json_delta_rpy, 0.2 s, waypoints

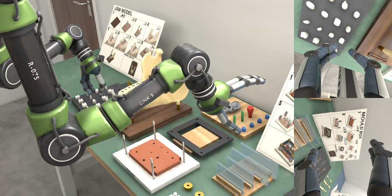R 586 -334 261, 86 -18 -48, 49 -1 87, 126, tips 0 -75 146, 12 74 147, -12 74 147. L 444 328 97, 1 0 -100, 32 -95 0, 27, tips 0 22 145, 12 -22 147, -12 -22 147. Base. Camera -93 -938 809, 45 74 -49, 82 -57 -10

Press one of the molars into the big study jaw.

{"right": {"position": {"x": 0.0, "y": -0.4, "z": -0.2}, "rotation": {"roll": 0.4, "pitch": 0.3, "yaw": 0.3}, "thumb": {"thumb_x": 0.0, "thumb_y": 0.1, "thumb_z": 0.0}, "index": {"index_x": 0.0, "index_y": -0.1, "index_z": 0.0}, "middle": {"middle_x": 0.0, "middle_y": -0.1, "middle_z": 0.0}}, "left": {"position": {"x": -2.0, "y": 2.7, "z": -22.4}, "rotation": {"roll": 0.1, "pitch": 0.5, "yaw": 0.5}, "grip": 0.14, "thumb": {"thumb_x": 0.0, "thumb_y": -4.5, "thumb_z": -1.3}, "index": {"index_x": 0.0, "index_y": 3.8, "index_z": -0.8}, "middle": {"middle_x": 0.0, "middle_y": 3.4, "middle_z": -0.7}}, "base": {"forward": 0.2, "left": -0.1, "turn_left": 0.0}}
